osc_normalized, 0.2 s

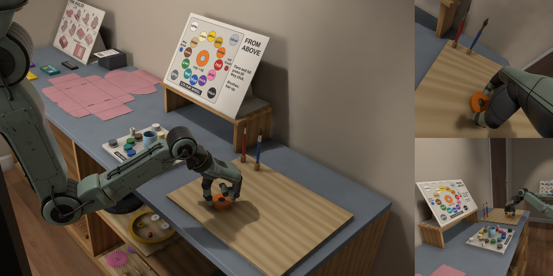R 548 185 38, 2 1 -100, 93 38 3, 33, tips 19 18 149, 19 89 150, 8 52 86, -13 48 76. Base. Camera 554 -799 831, -5 86 -51, 100 7 2

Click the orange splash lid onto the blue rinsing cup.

[0.006, 0.002, 0.146, 0.000, 0.000, 0.000, 0.69, 0.001, 0.014, -0.001, 0.003, -0.013, -0.003, 0.000, -0.001, -0.018, 0.000, 0.000, -0.012, 0.000, 0.000, 0.000]
